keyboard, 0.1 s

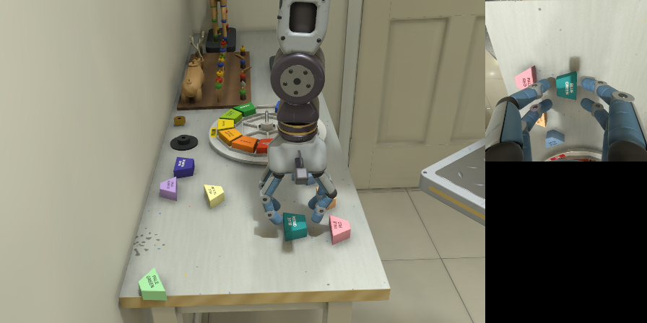R 68 502 631, 0 100 0, -100 0 -1, 47, tips 19 -32 146, 18 32 146, -18 32 146, -18 -31 146. Base. Camera 550, -2 54 84, 100 5 0

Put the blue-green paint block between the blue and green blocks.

> f1
